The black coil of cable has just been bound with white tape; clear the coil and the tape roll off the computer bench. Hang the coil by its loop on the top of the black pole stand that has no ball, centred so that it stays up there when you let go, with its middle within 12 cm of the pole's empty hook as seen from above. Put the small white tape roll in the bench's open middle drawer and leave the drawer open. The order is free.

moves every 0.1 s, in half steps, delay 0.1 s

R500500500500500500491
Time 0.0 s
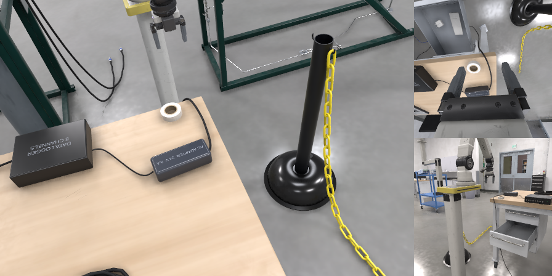C549 R460642467500600500595500531068

R495506484500506500500
R485516458500516500485
R475528433501526502500
R470538417501532502489
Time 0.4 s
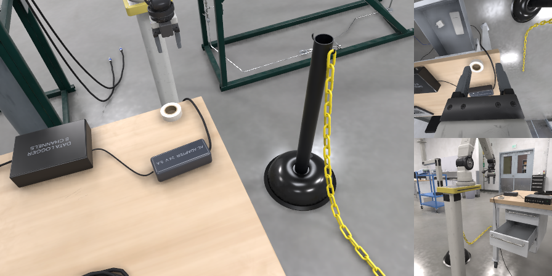C549 R457644462500600500597500524045

R468544408501536502500
R469546405500536500500
R474558419497530500500
R477574442497522500500
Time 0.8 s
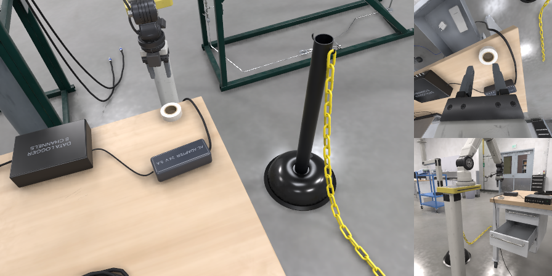C549 R451653443500600501600500499034

R484578467497514500500
R493568488
R499544496
R500518500
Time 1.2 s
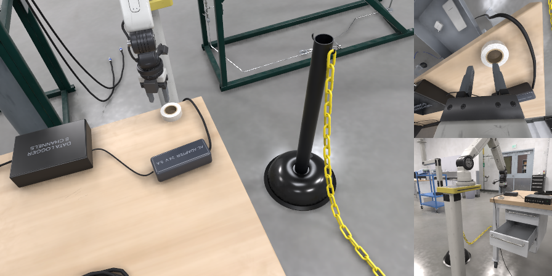C549 R448669437500600500599500490034

R500504500
hold
hold
R503512500
R503524500
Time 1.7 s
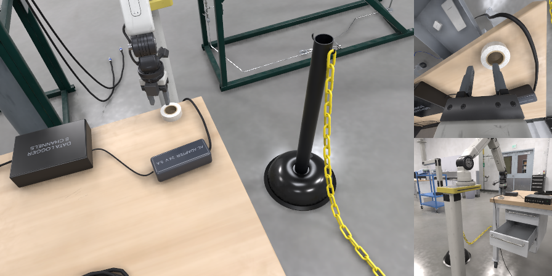C549 R448670436500600500599500490034

R501532502
R500534500
R499532498
R499526498
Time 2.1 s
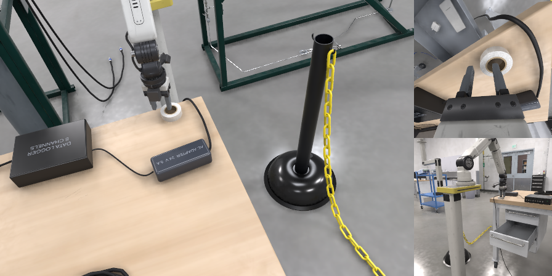C549 R448676437500600500600500490034

R500516497
R500506500
hold
R500498500500500500466
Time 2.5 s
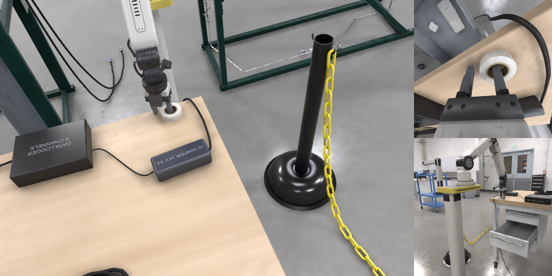C549 R448680436500600500599500490034

hold
R500500500
hold
hold
hold
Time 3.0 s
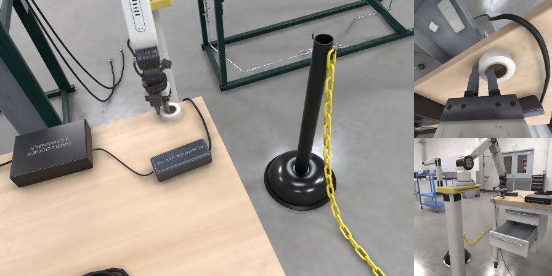C549 R448679436500600500599500490014

R500496500
R500476500
R500456500
R500450500
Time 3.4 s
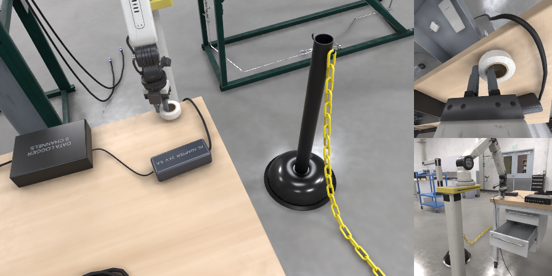C549 R448676436500600500599500490014

R500454500
R500472500
hold
hold
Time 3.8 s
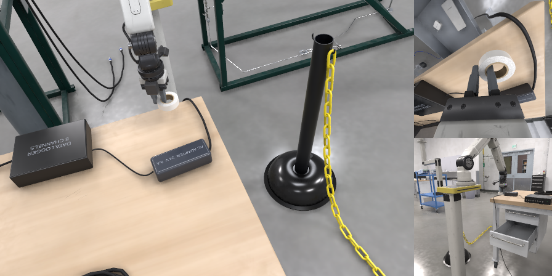C549 R448668436500600500599500490014

hold
R489480506503502500500
R477466516504506499500
R456488535506514501500
R438520554508520501500
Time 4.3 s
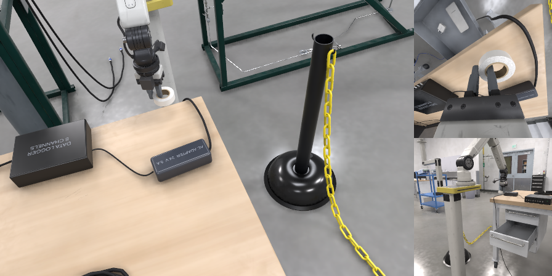C549 R445664439500600502599500487014

R428540564508522501500
R428548567507522499500
R427554560506522501500
R429560546504524502500
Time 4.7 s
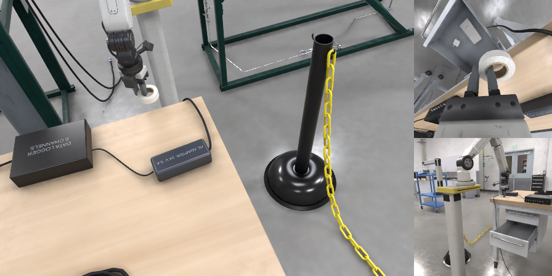C549 R430673452501600507596501471014

R436574525501526502500
R445586508498526501500
R451590493497524502500
R455590487497524502500
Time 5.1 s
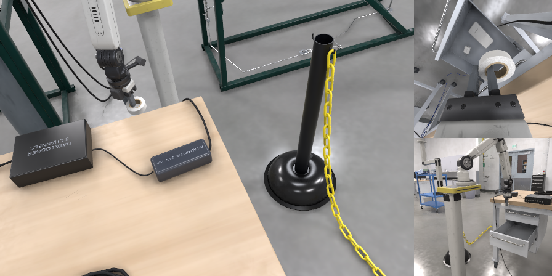C549 R417690457501600508589502454014

R458592485497526502500
R458596482496526501500
R454596483496526501500
R448594485498526501500
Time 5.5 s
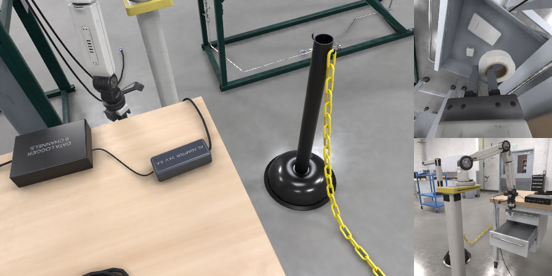C549 R407710453502600505578502438014

R449596490497524502500
R451596493494522502500
R455594497494522502500
R456590496494524502500
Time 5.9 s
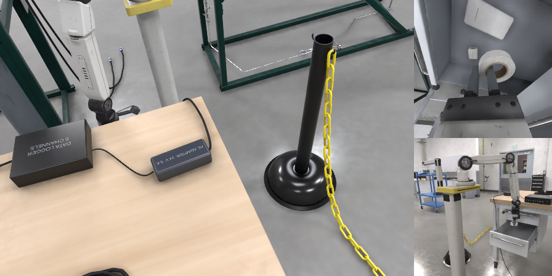C549 R397731451501600502566501425014

R459590487497526502500
R466586473497528502500
R480570455498526501500
R494554441500524500500
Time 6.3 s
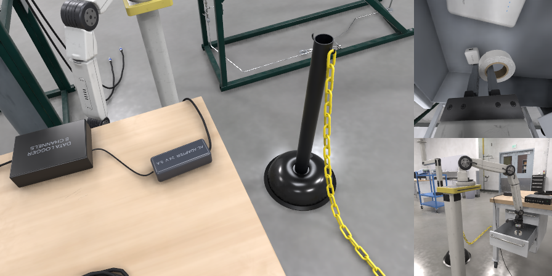C549 R389750448500600500550500413014

R501550446500516500500
R500554464500508500500
R500554480500504500500
R498548491
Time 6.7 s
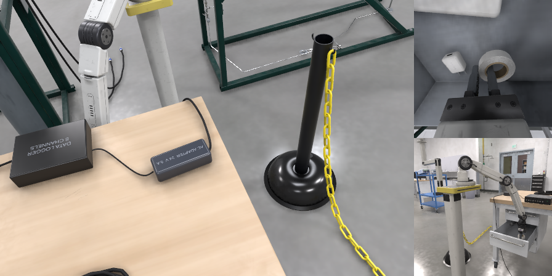C549 R389761438500600501541501409014

R500538497497500500500
R502524499
R500512497
hold
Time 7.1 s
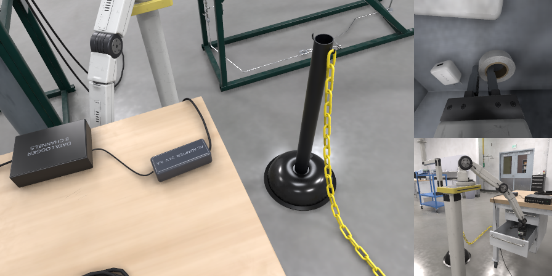C549 R389768438500600500540500409014

hold
R501500502500500500520
hold
hold
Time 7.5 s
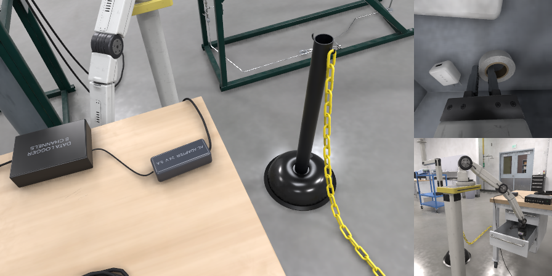C549 R389768438500600500540500408027

R499500498
hold
R500490500
R500474500
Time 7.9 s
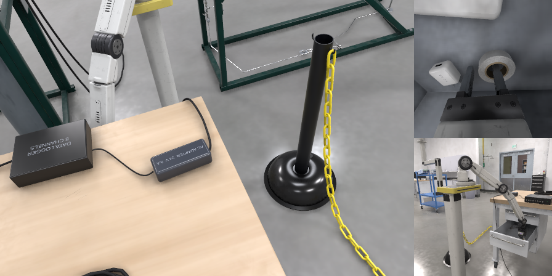C549 R389768438500600500540500409034

R500458500500504500500
R505448506500512500504
R509458511500520500500
R511480517500530500504
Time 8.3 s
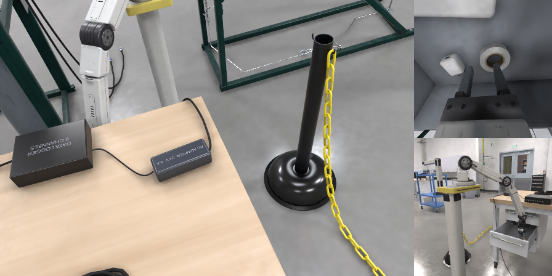C549 R390759438500600499535499406038

R510494520502536499500
R510498523502538499504
R510500523500538500500
R513502526500538500504
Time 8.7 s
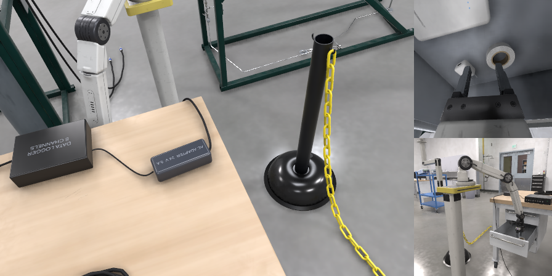C549 R392758443500600500509500400045

R515502526500538500500
R517500528500538500503
R518498529500538500500
R519498528500538500504
